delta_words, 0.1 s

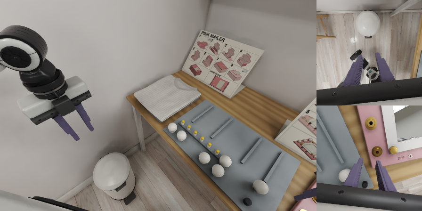R 448 506 60, 0 100 0, 15 0 -99, 36. L -236 361 233, 0 100 0, 69 0 72, 36. Base. Camera 585, 0 73 69, 100 0 0

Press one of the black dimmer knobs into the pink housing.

R left 26 near 4 ccw 9 B500500500
